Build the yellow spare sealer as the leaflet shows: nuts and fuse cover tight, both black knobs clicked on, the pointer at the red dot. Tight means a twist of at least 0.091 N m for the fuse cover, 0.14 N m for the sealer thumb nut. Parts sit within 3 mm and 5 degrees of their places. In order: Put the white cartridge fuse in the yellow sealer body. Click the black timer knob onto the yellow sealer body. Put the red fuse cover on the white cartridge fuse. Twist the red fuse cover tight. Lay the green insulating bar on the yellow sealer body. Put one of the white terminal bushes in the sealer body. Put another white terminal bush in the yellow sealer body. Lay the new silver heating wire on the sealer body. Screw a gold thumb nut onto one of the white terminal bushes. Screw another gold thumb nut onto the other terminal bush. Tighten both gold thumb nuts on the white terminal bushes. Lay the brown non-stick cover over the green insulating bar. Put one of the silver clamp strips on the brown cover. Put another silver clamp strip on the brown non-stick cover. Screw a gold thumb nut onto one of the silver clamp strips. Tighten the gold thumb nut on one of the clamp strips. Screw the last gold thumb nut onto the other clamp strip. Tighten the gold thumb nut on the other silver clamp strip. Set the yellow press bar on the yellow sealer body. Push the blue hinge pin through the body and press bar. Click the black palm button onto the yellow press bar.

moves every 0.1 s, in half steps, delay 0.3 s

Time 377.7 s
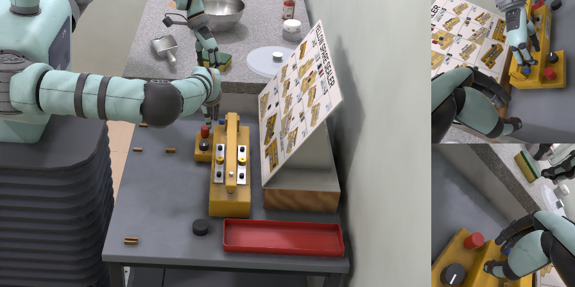C537 R506709562508600499525499597026t513520605i518558606m503558605e479639477 L503688602500600500432500573025t513480604i518442605m504442605e440634675

R480504391499556502500
R487506392499556502500
R491508392501556503500
R498510391501556503500e453504436
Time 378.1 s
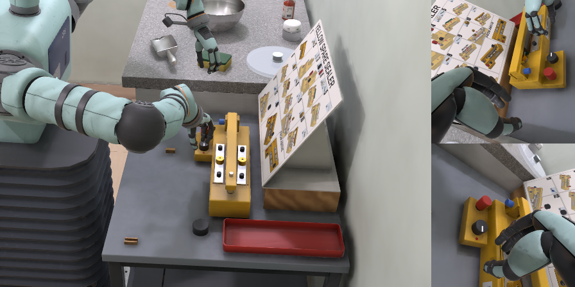C537 R499711539504600498562499578026t513520605i518558606m503558605e472638456 L503688602500600500432500573025t513480604i518442605m504442605e440634675

R505510392501556503500
R509510392501556503500
R514508391499556502500
R513510398499554502500
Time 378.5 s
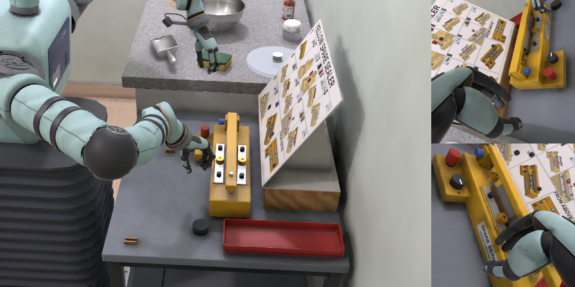C537 R498713515502600499589499546026t513520605i518558606m503558605e461641439 L503688602500600500432500573025t513480604i518442605m504442605e440634675

R510516412500548500500
R507532439500532500500e486512491
R505544467497516501500
R501540485
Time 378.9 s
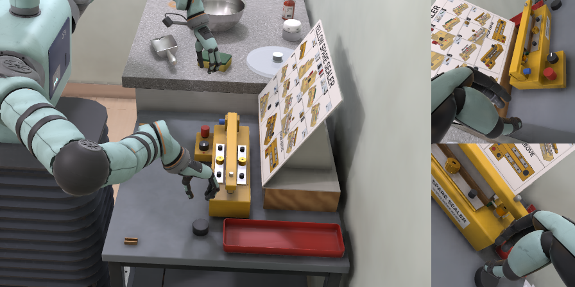C537 R501715493500600500600500507026t513520605i518558606m503558605e451641429 L503688602500600500432500573025t513480604i518442605m504442605e440634675

R498528495
R498512499
hold
hold
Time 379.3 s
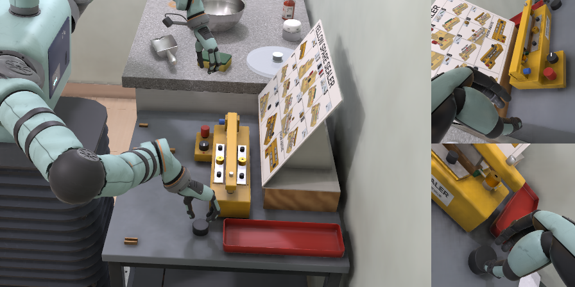C537 R501724487500600500600500496026t513520605i518558606m503558605e449644428 L503688602500600500432500573025t513480604i518442605m504442605e440634675

hold
hold
hold
R499498502
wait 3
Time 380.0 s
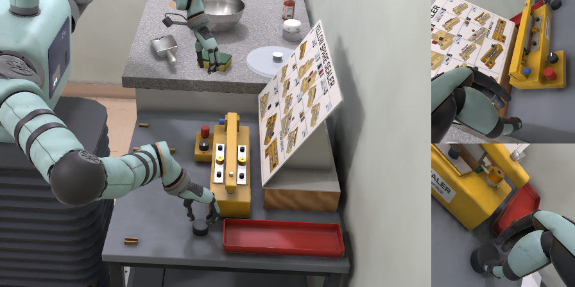C537 R501725487500600500600500496026t513520605i518558606m503558605e449646428 L503688602500600500432500573025t513480604i518442605m504442605e440634675

R498500499t499496500i500504500m500504500
R498506499t499491500i500509500m500509500
R498510499t500489500i500510500m500511500
R498512499
R498512499502500501500i500504500
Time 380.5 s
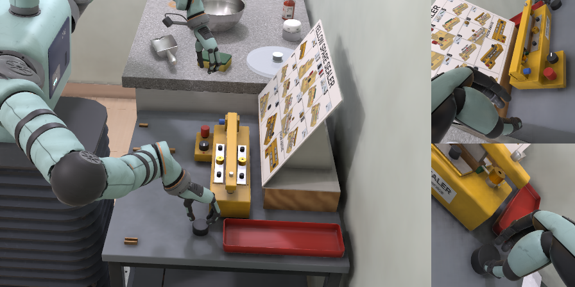C537 R502725487500600500600500496027t513520605i518559606m503559605e449646428 L503688602500600500432500573025t513480604i518442605m504442605e440634675

R498510499m500501500
R498508499
R497506501
R497506501
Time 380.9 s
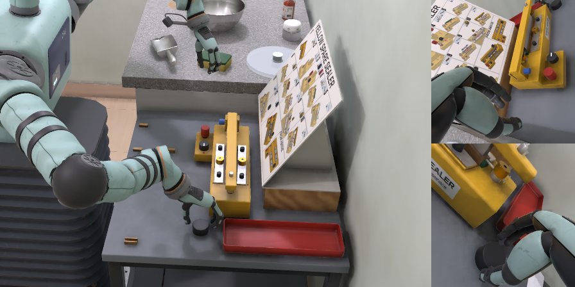C537 R502728487500600500600500496047t513509605i518569606m503570605e449648428 L503688602500600500432500573025t513480604i518442605m504442605e440634675

R498504499
hold
R498498499
hold
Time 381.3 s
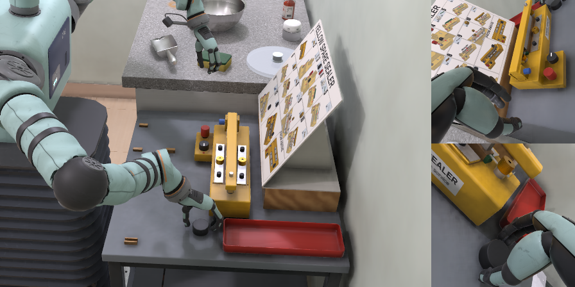C537 R502730487500600500600500496048t513509605i518570606m503570605e450650429 L503688602500600500432500573025t513480604i518442605m504442605e440634675

hold
Rt500502500i500498500m500497500
Rt500504500i500496500m500495500
Ri500496500m500495500
Ri500495500m500495500
Rt500504500i500495500m500495500
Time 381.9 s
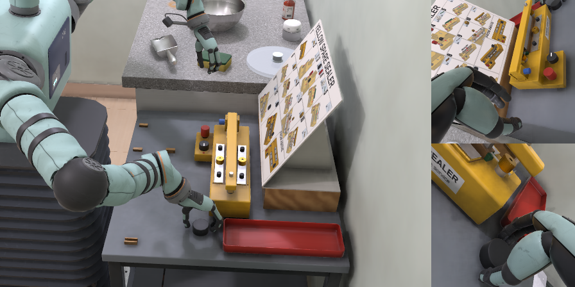C537 R502731487500600500600500496047t513510605i518569606m503568605e450650429 L503688602500600500432500573025t513480604i518442605m504442605e440634675

Rt500505500i500494500m500495500
Ri500494500m500494500
Rt500506499i500496499m500498499
Rt501518496i499490497m500495498
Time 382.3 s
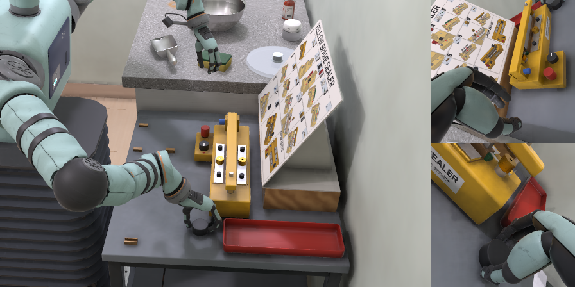C537 R502731487500600500600500496037t513513605i518563606m503562606e450650429 L503688602500600500432500573025t513480604i518442605m504442605e440634675

Rt502529492i499484495m501492497
Rt502531490i499481495m501490497
Rt502531490i499480494m501488496
R497494501
